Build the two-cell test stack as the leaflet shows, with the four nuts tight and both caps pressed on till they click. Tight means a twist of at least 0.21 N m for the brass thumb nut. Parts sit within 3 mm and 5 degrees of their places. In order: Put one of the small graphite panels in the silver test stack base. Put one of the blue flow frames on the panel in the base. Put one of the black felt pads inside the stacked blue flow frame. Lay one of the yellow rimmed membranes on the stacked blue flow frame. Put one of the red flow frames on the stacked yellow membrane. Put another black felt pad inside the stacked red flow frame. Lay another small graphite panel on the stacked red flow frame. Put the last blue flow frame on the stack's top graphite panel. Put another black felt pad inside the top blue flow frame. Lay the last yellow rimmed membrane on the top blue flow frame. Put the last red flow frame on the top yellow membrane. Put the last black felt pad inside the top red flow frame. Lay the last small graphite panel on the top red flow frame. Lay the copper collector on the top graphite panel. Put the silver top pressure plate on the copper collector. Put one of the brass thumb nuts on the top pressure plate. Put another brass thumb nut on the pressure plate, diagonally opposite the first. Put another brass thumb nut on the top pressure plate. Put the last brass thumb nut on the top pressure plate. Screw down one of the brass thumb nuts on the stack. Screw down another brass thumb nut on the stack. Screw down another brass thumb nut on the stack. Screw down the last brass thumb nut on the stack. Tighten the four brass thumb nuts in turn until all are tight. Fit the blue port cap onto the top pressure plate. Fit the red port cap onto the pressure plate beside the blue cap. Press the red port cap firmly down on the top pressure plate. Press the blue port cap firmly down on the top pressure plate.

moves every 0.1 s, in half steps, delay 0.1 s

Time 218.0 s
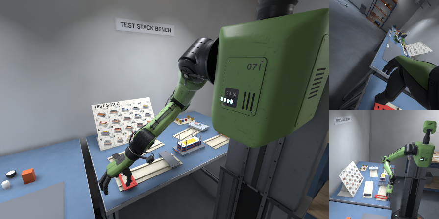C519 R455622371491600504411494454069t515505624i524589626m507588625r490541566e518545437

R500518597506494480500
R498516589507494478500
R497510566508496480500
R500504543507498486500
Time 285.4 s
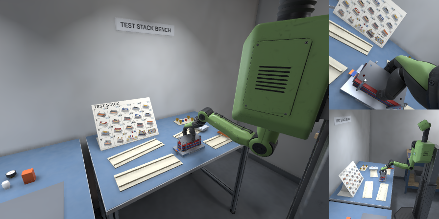C519 R542620457500600500448500585038t514517624i523571625m506569624r490543556e608585388

Rt501496500i501511501m500513502r500499505
Rt501489500i501517501m500519502r500496508
Rt501487500i501519501m500517501r500498507
Rt500488500r500499505
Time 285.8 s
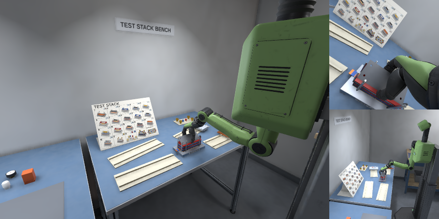C519 R541621458501600499447501585058t515513624i524586626m506586626r490540564e607585388

Rt501488500i500503500
Rt501489500
Rt501492499i500499500
Rt500501500
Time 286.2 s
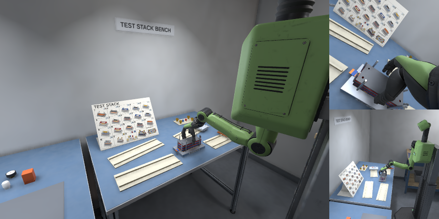C519 R542621457501600498447502585073t515501624i524589626m506589625r490540566e607585388

Rt500504500
hold
R500498500
R500492500
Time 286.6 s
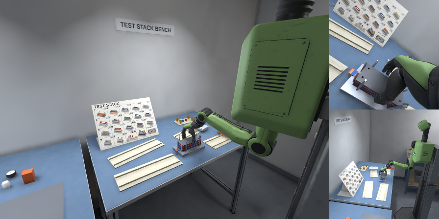C519 R542621457501600498448502585070t515504624i524588626m506589625r490540566e607585388

R500482500
R500460500502500500500
R500444500
R500448500501500498500
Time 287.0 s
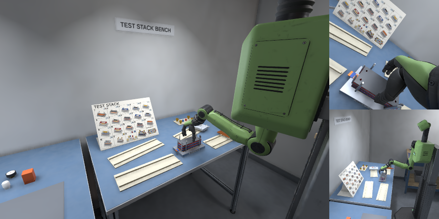C519 R542613457501600499448501585070t515504624i524588626m506589625r490540566e607585390

R498462499
R498480499m500499500
hold
R500500500
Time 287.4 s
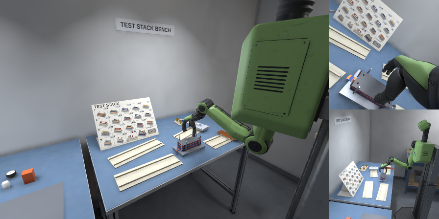C519 R542608457502600499447502585069t515505624i524588626m506588626r490540566e606585391

hold
B501500499
B507500490
B516500476
R499502502 B522499467
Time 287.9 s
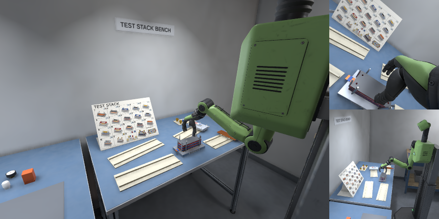C519 R543608460502600500450501586069t515505624i524588626m506588626r490540566e605585393

B518499471
hold
hold
hold
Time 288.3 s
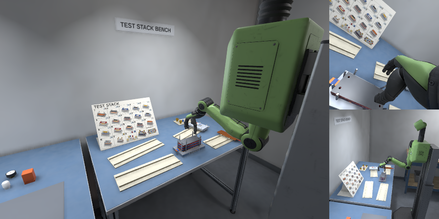C519 R547609466502600499455502589069t515505624i524588626m506588626r490540566e605585395

hold
hold
R497502505
hold
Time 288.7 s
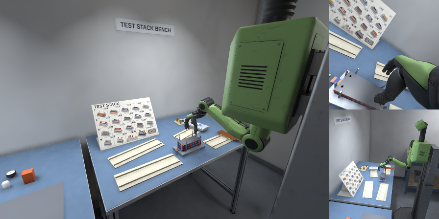C519 R546609466502600499454502589069t515505624i524588626m506588626r490540566e605585395

hold
hold
hold
R515500511500508500500
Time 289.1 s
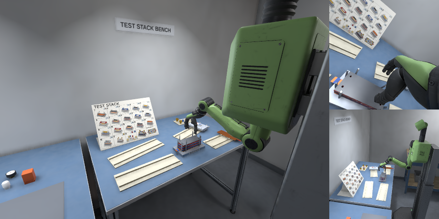C519 R546608466502600499454502589069t515505624i524588626m506588626r490540566e605585395

R534500523498518499500
R558500536498532499500
R577502546498542499500
R588508549498548499500
